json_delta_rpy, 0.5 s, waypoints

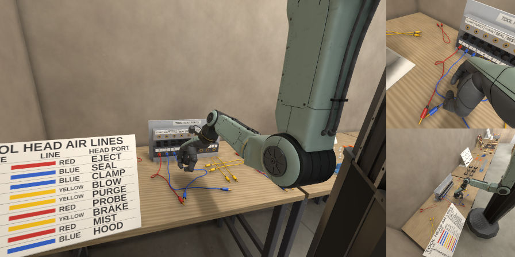R 403 -174 82, 1 41 -91, 82 -53 -23, 9, tips 22 36 128, 23 77 130, 8 52 89, -13 48 79. Base. Camera 103 386 491, 41 -85 -32, -89 -45 6

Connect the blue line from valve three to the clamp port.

{"arm": {"position": {"x": -26.3, "y": 30.6, "z": -27.1}, "rotation": {"roll": -9.7, "pitch": -4.6, "yaw": 34.4}, "thumb": {"thumb_x": -0.3, "thumb_y": -0.5, "thumb_z": 0.0}, "index": {"index_x": -0.7, "index_y": 0.1, "index_z": 0.4}, "middle": {"middle_x": -0.1, "middle_y": 0.5, "middle_z": -0.2}, "ring": {"ring_x": 0.0, "ring_y": 0.0, "ring_z": -0.2}}}
